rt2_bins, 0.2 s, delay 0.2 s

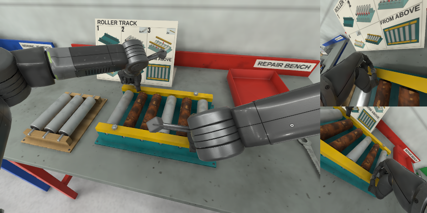R 413 -17 71, 0 0 -100, 100 -1 0, 5, tips 19 33 106, 18 60 109, 7 45 63, -10 42 56, -22 42 51. L 637 235 68, 1 0 -100, -77 -63 0, 5, tips 17 -33 106, 18 -60 107, 6 -45 62, -10 -43 56, -22 -42 51. Base. Camera 159 19 462, 69 16 -70, 20 -98 -3

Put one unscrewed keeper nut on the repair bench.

0 128 127 128 128 128 168 255 128 128 128 128 128 128 128 128 128 128 128 128 128 128 128 127 127 128 128 127 155 255 128 128 128 128 128 128 128 128 128 128 128 128 128 128 128 128 128 128
